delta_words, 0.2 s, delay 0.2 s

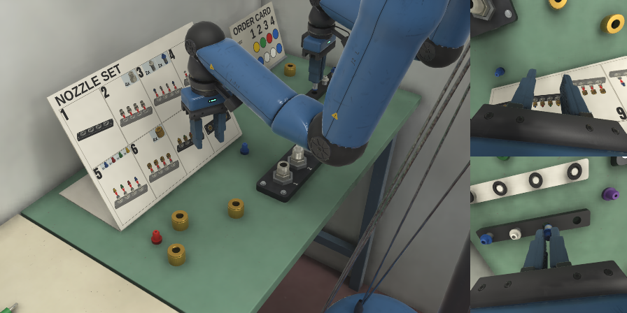R 223 743 1299, 0 100 0, -57 0 -82, 11. L -52 690 942, 0 100 0, -89 0 -46, 40. Base. Camera 812, 0 62 79, 100 -1 0

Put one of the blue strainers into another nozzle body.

R left 22 up 38 near 68 tipaway 0 close 3 L right 0 B500500500
